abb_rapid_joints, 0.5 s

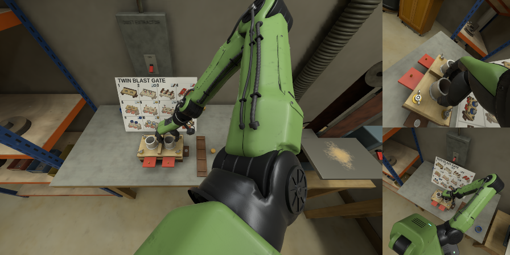R joints -44 124 131 -14 91, 397 -237 113, 2 -1 -100, 75 67 0, 47, tips 15 14 124, 24 77 126, 6 76 126, -10 42 59. Torso joints 735. Base. Head -49 52. Camera 100 -57 624, 41 -47 -78, -75 -66 0
MoveAbsJ [-43.5,123.6,131.5,-13.7,91.0], vmax, fine, tool0;
g_MoveTo 47.4;
Set_thumb [14.8,14.2,124.3];
Set_index [24.4,77.2,125.7];
Set_middle [6.1,75.9,126.4];
Set_ring [-10.0,41.7,58.8];
Set_torso [735.5];
Set_base [0.0,0.0,0.0];
Set_head [-48.7,51.6];

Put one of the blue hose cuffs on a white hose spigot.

g_MoveTo 58.9;
Set_thumb [14.7,10.1,124.3];
Set_index [23.3,83.8,125.7];
Set_middle [6.1,84.6,125.3];
Set_ring [-9.9,40.7,65.4];
